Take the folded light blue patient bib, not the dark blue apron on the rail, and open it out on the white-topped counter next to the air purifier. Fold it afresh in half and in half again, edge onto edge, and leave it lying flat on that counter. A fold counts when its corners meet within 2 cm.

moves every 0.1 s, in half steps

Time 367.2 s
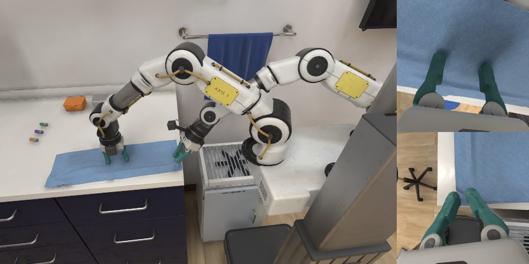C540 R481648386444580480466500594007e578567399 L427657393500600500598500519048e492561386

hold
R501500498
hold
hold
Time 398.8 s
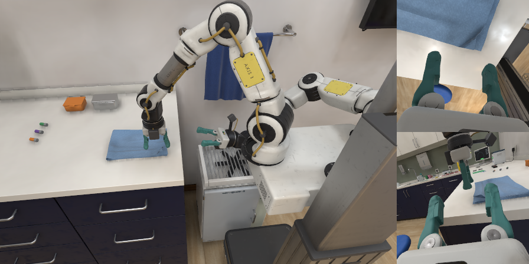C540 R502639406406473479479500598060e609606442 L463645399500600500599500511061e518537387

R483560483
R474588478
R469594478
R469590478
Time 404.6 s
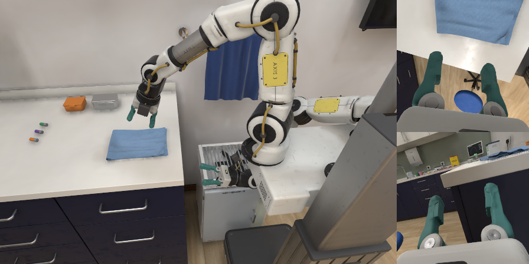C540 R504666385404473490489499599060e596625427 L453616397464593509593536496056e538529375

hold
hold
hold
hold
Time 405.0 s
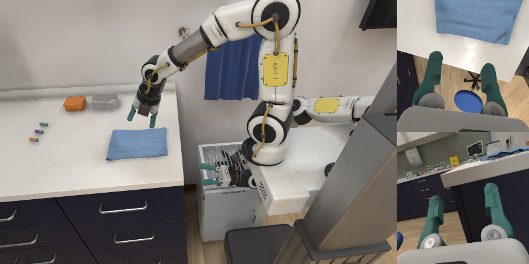C540 R504666385404473490489499599060e596625427 L453616397464593509593536496056e538529375

hold
hold
hold
hold
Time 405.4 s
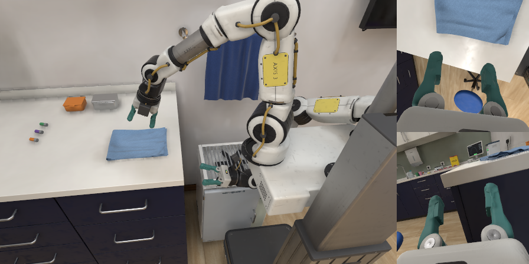C540 R504666385404473490489499599060e596625427 L453616397464593509593536496056e538529375

hold
hold
hold
hold
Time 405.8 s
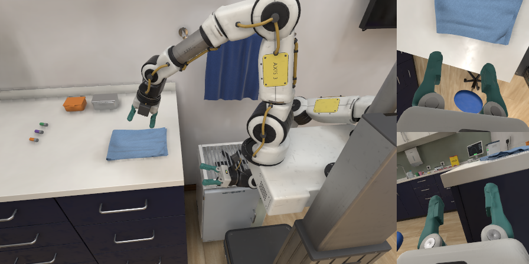C540 R504666385404473490489499599060e596625427 L453616397464593509593536496056e538529375

done
